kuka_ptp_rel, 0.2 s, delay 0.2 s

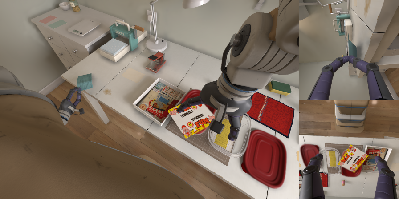R joints 115 -8 -89 98 -84 23 108, 284 -3 1051, 0 0 -100, 0 100 0, 126, tips 0 -74 146, 0 74 147. L joints -36 37 -20 70 63 18 67, 235 601 816, 91 42 -7, -7 -3 -100, 0, tips 0 5 145, 0 -5 146. Torso joints 531. Camera 76 42 1388, 46 30 -83, 55 -84 0

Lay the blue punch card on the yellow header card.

L: PTP_REL {A1 -0.13, A2 0.17, A3 0.04, A4 0.35, A5 -0.03, A6 -0.20, A7 -0.12}
L: GRIP(0.2)
